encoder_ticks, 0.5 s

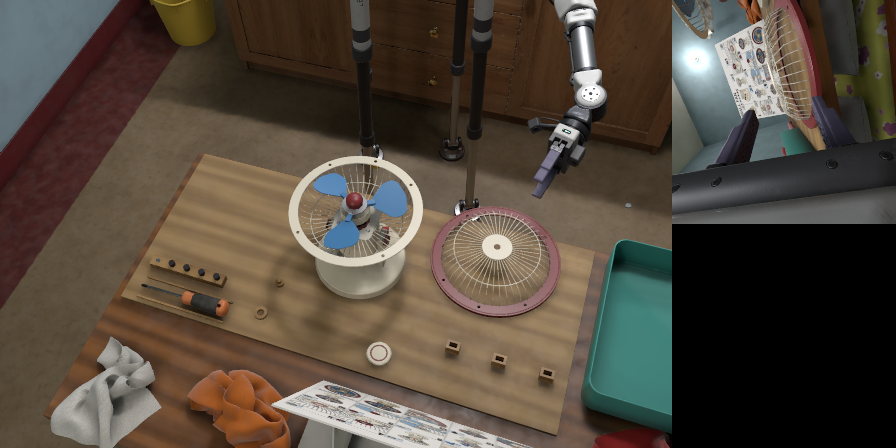R joints -108 68 105 109 37 32 -7, 701 185 71, 77 -61 -20, -16 13 -98, 60. Torso joints 682. Base. Camera 1592 -174 1297, -56 -5 -83, 4 100 -8
825,2827,3247,3291,2474,2415,1972,60,682,0,0,2048

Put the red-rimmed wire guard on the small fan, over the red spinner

804,2554,3214,3131,2428,2577,2196,24,682,0,0,2048
